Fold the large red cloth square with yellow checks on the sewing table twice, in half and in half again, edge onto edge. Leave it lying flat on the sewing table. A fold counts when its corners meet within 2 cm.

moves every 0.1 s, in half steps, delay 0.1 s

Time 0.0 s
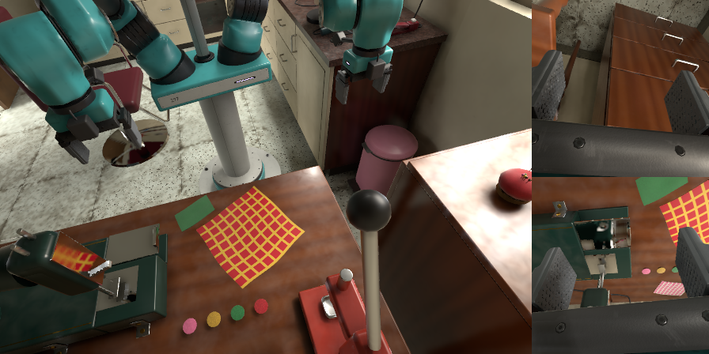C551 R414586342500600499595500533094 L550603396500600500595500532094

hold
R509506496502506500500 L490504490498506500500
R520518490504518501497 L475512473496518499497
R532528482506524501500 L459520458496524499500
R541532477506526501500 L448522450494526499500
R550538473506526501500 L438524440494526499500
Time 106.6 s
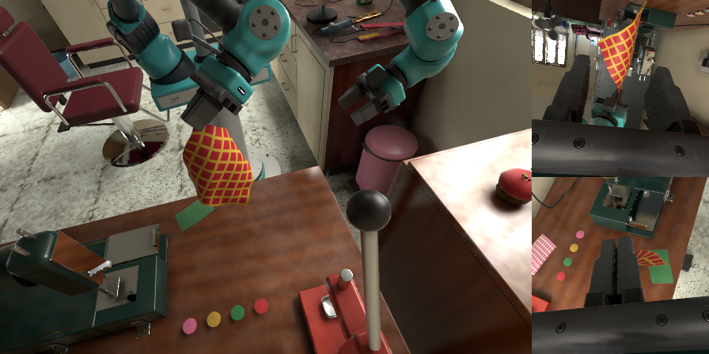C551 R459571336436547439432500573002 L543600380419553476529500404054

R487506463500462498500 L580480552508500477500
R484506465500462498500 L580480552509500475506
R484504466500464500500 L578480549507500475500
R483506470500468500500 L571482544506500477506
R483508472500470500500 L560486538508500477500
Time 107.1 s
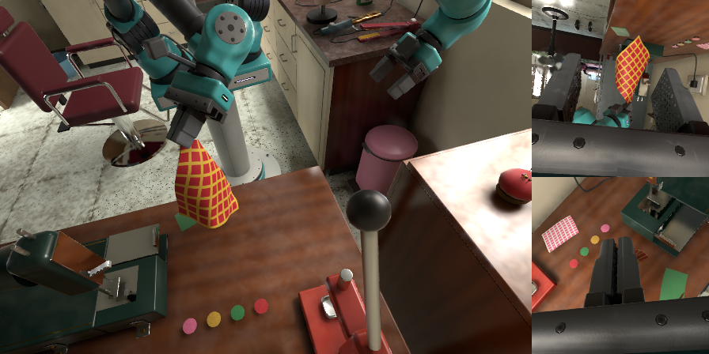C551 R455572327459547422411500546002 L564594394433571479529500404071

R481508470500470498500 L549488532508500477506
R481508470500470498500 L535492521506500477500
R481508472500470500500 L524496515506502477500
R482508474500470500500 L513496507505502485500
R486508477500470500500
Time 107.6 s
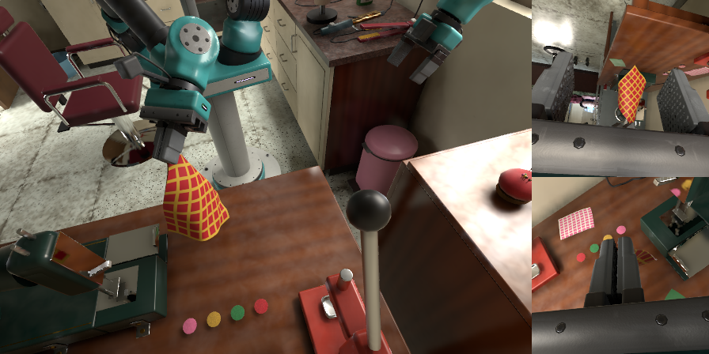C551 R450574320482547414402500521002 L575592401449584485529500404078

R489504482500468498500
R492504488500472498500
R495502493500482500500
L500502500
hold
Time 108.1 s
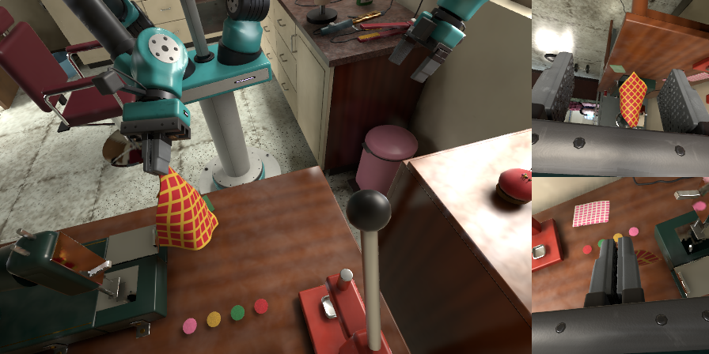C551 R448575316501547412400500499002 L575592401449585485529500404078

hold
hold
hold
hold
hold
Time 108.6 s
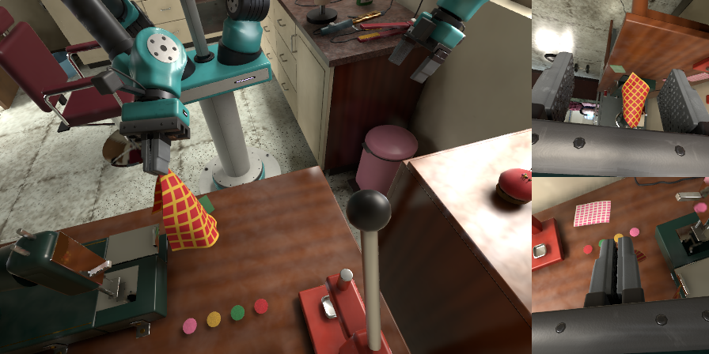C551 R448575316501547412400500499002 L575592401449585485529500404078

hold
hold
hold
hold
hold
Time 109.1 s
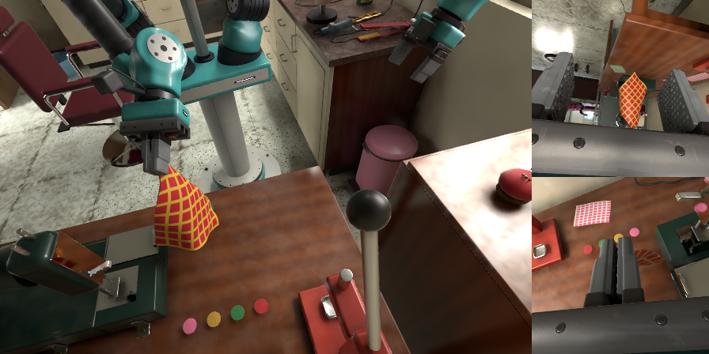C551 R448575316501547412400500499002 L575592401449585485529500404078

hold
hold
hold
hold
hold
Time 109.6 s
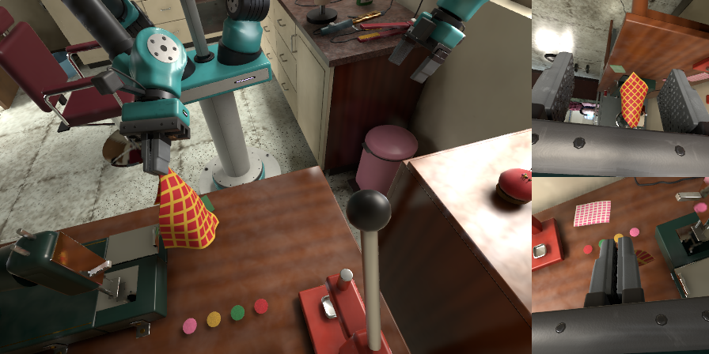C551 R448575316501547412400500499002 L575592401449585485529500404078

hold
hold
hold
hold
hold
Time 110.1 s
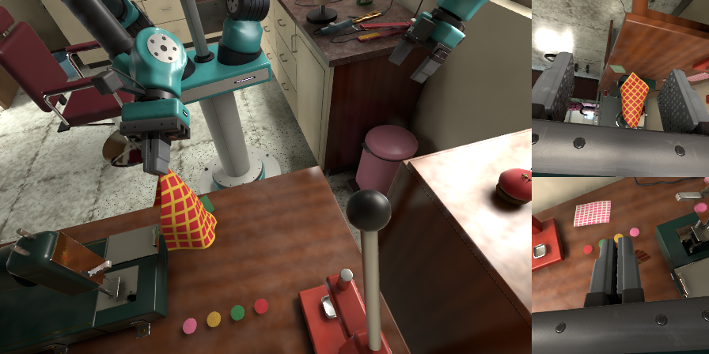C551 R448575316501547412400500499002 L575592401449585485529500404078

hold
hold
hold
hold
hold
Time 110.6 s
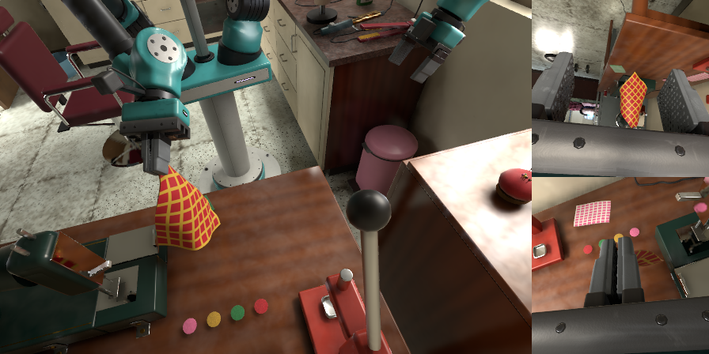C551 R448575316501547412400500499002 L575592401449585485529500404078

hold
hold
hold
hold
hold
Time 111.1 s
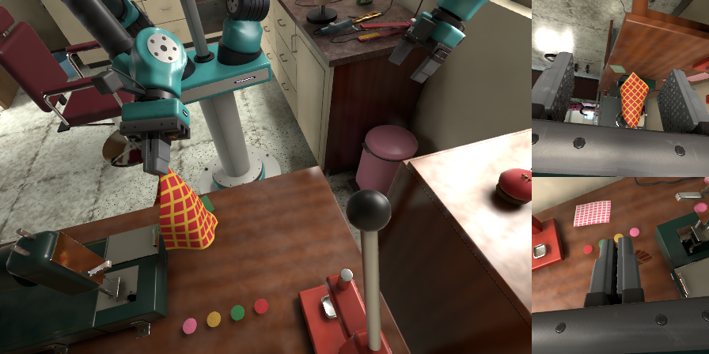C551 R448575316501547412400500499002 L575592401449585485529500404078

hold
hold
hold
hold
hold
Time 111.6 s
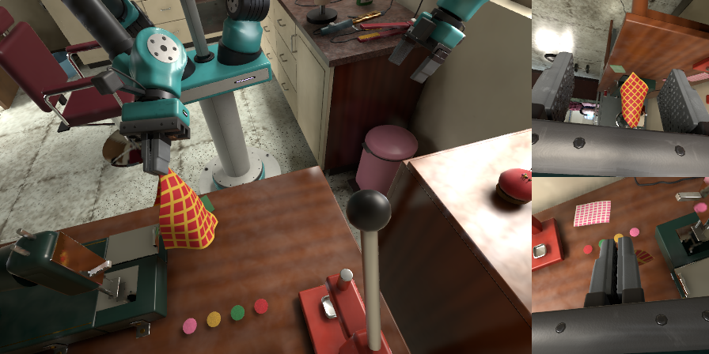C551 R448575316501547412400500499002 L575592401449585485529500404078

hold
hold
hold
hold
R521512508500498502500
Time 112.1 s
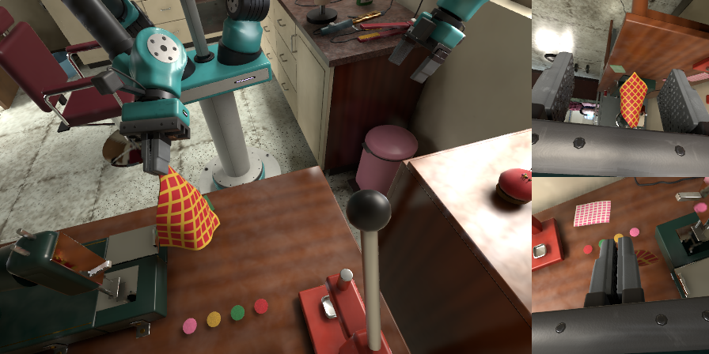C551 R448575316501547412400500499002 L575592401449585485529500404078

R546522517501498506500
R565526524500498510500
R572522528499498514500
R578522529499498516500
R584520532501498516500
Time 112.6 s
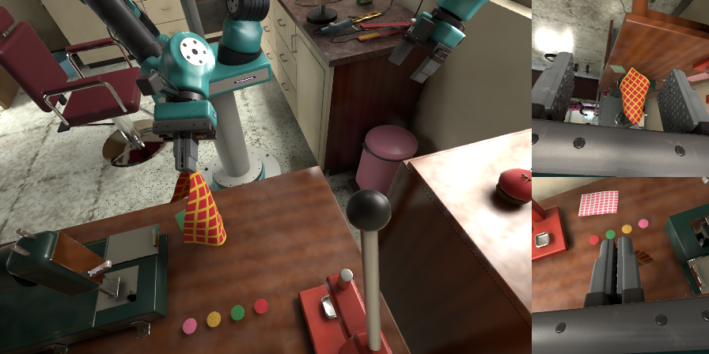C551 R463581321499547412400491497002 L575592401449585485529500404078

R586518532503498517500
R590520531505498519500
R590528531507498520500
R590538531507500520500
R588550529508500522500
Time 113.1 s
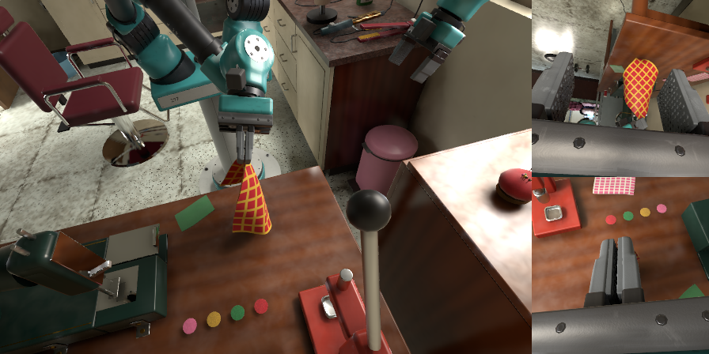C551 R487587330492550414403475495002 L575592401449585485529500404078

R587562526508500522500
R581568525509502518500
R579576525511506516500
R569578521511506516500
R562582518513506517500
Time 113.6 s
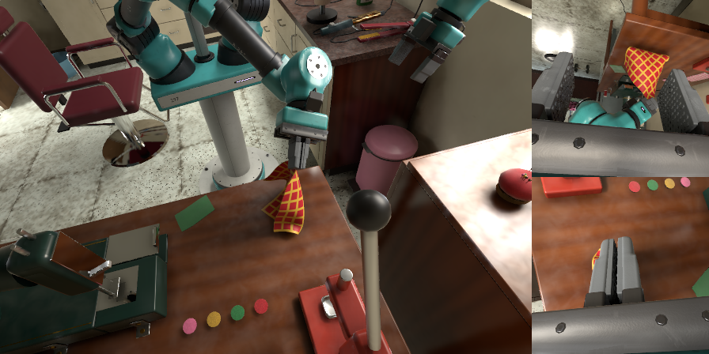C551 R509605336480556419409459494002 L575592401449585485529500404078

R554584514514506513500
R544582512513506508500
R535580509511506508500
R525578507509506506500
R518572503507506503500
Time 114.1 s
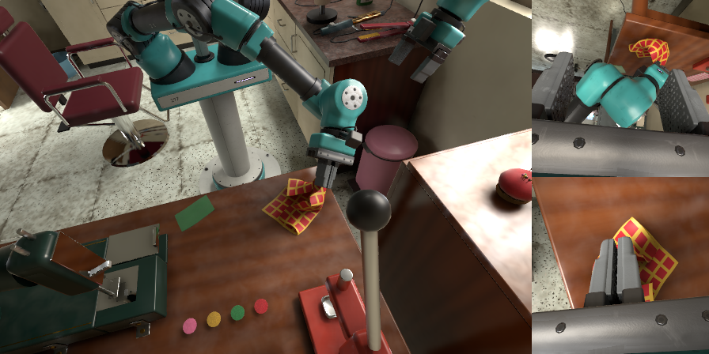C551 R521628340470562428413451494002 L575592401449585485529500404078

R516570503508504501500
R512558502506504501500
R508544501506504501500
R504524501
R502508500
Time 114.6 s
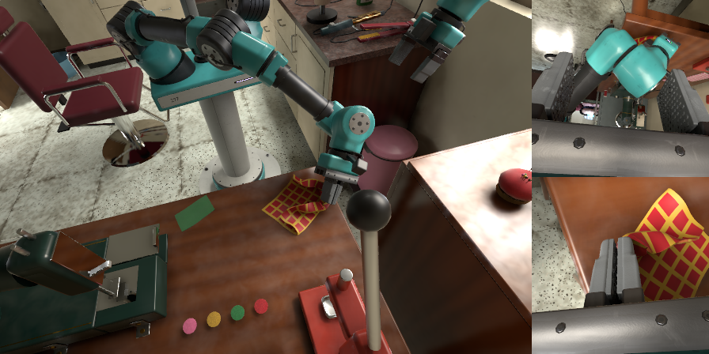C551 R525643340466566433414450494002 L575592401449585485529500404078

hold
hold
hold
hold
hold
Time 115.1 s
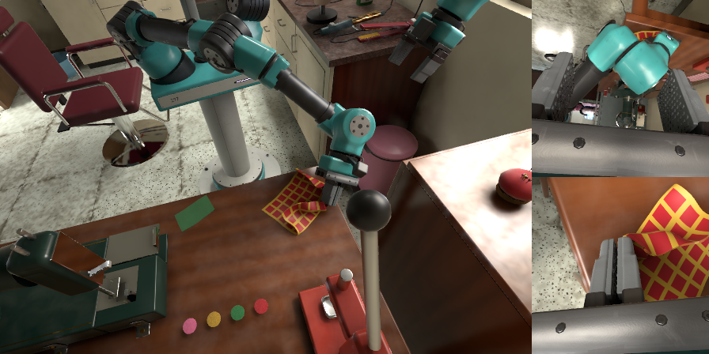C551 R525643340466566433414450494002 L575592401449585485529500404078

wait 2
R500500500500500500510 L500500500500496498500
R500498500500500500511 L498500500501494496500
L498500500501494496500
R502496500500500500504 L498502500501494496500
R502494500500500498500 L498502498501494496500
